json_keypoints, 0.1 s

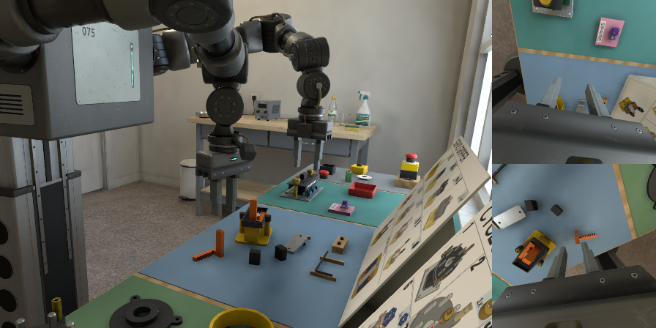R 413 -26 107, 1 0 -100, -45 -89 0, 28. L 539 271 150, 0 0 -100, 96 -27 0, 46. Base. Camera 654 -676 361, -28 93 -23, 95 30 4
{"right": {"points": [412.3, -26.4, 226.8, 423.7, -4.6, 106.9, 402.3, -47.5, 106.7]}, "left": {"points": [539.3, 270.4, 270.1, 571.1, 261.9, 150.0, 507.6, 280.0, 150.1]}, "base": [0.0, 0.0, 0.000]}

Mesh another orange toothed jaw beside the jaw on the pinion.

{"right": {"points": [411.0, -30.8, 192.1, 422.2, -10.1, 72.0, 399.7, -52.4, 72.2]}, "left": {"points": [539.8, 270.5, 269.7, 571.5, 262.0, 149.6, 508.1, 280.1, 149.7]}, "base": [0.1, 0.0, 0.000]}
